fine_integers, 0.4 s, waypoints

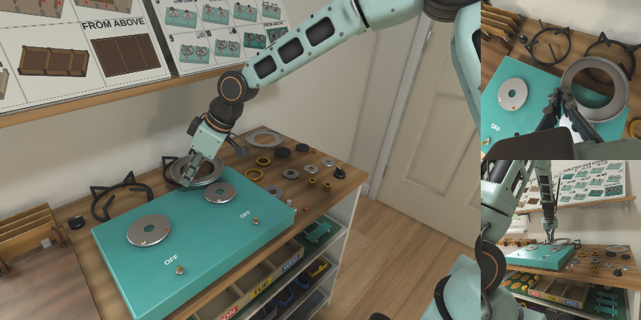R 623 177 886, 40 31 -86, 61 -79 0, 3. Base. Camera 101 426 1291, 66 -53 -53, -64 -77 -2
62282,17681,88647,-27276,-9325,-7369,294,0,0,0

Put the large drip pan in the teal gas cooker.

55206,30573,88827,-26624,-10475,-7122,0,7,-15,0
